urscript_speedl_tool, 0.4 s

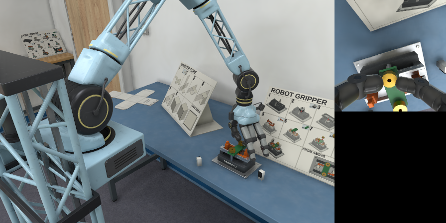R 270 625 940, 1 100 -2, 38 -2 -93, 17, tips 0 -22 158, 30 108 169, 0 18 160, -30 107 170. Base. Camera 717, -3 44 90, 100 6 0

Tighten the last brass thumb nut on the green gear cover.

speedl(in_tool([-0.002, -0.003, 0.000, 0.01, -0.05, 1.90]), a=5)
rq_move(251)
set_thumb([0.000, 0.000, 0.000])
set_index([0.000, -0.022, 0.012])
set_middle([0.000, -0.003, 0.000])
set_ring([0.000, -0.015, 0.008])
set_base([0.000, 0.000, 0.000])
